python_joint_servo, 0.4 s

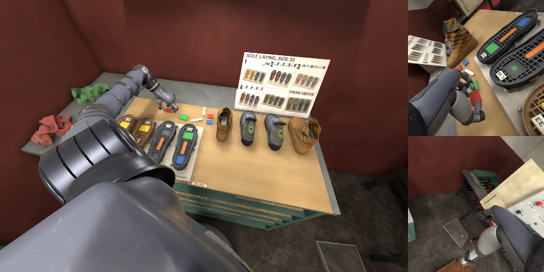R joints 70 91 -45 127 73 -91 57, 423 -421 363, 0 0 -100, 91 -42 0, 96, tips 15 -12 123, 21 106 124, 4 106 125, -13 107 122, -28 104 102. L joints 3 62 10 59 96 -89 -93, 390 598 68, -1 0 -100, -50 86 1, 18, tips 17 -23 107, 18 -68 108, 7 -44 65, -10 -42 57, -21 -41 52. Torso joints 799. Base. Head 45 53. Camera 104 52 642, 42 42 -80, 70 -71 0
right.servo_j([1.213, 1.593, -0.780, 2.211, 1.277, -1.582, 1.003])
right.gripper.move(0.096)
right.move_thumb(0.015, -0.012, 0.123)
right.move_index(0.021, 0.106, 0.124)
right.move_middle(0.004, 0.106, 0.125)
right.move_ring(-0.013, 0.107, 0.122)
right.move_little(-0.028, 0.104, 0.102)
left.servo_j([0.052, 1.089, 0.182, 1.035, 1.680, -1.547, -1.619])
left.gripper.move(0.018)
left.move_thumb(0.017, -0.023, 0.107)
left.move_index(0.018, -0.068, 0.108)
left.move_middle(0.007, -0.044, 0.065)
left.move_ring(-0.010, -0.042, 0.057)
left.move_little(-0.021, -0.041, 0.052)
torso.move(0.799)
base.move(0.000, 0.000, 0.000)
head.move(0.780, 0.932)

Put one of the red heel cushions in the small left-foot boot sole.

right.servo_j([1.213, 1.594, -0.780, 2.211, 1.277, -1.581, 1.003])
left.servo_j([-0.462, 0.940, 0.760, 1.368, 1.581, -1.488, -1.229])
left.gripper.move(0.003)
left.move_thumb(0.017, -0.027, 0.105)
left.move_index(0.018, -0.063, 0.106)
left.move_ring(-0.010, -0.041, 0.058)
